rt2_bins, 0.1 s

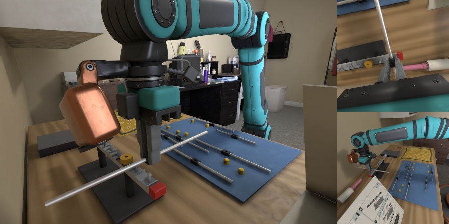R 912 -3 147, -1 0 -100, 18 98 0, 15. Base. Camera 1112 200 303, -75 -60 -27, -62 79 -3

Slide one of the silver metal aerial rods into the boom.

0 127 128 128 128 128 128 255 128 128 128
